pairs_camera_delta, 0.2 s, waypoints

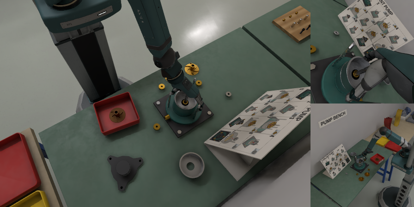R 130 -15 835, -2 47 88, 85 48 -23, 96, tips 15 -17 121, 21 110 122, 5 111 123. Base. Camera 837, 0 -45 -89

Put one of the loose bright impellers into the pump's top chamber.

position x=+0 y=-10 z=-18 rotation rx=+0.1 ry=+0.0 rz=-0.1 thumb thumb_x=+1 thumb_y=+0 thumb_z=+0 index index_x=+0 index_y=+0 index_z=+0 middle middle_x=+0 middle_y=+0 middle_z=+0
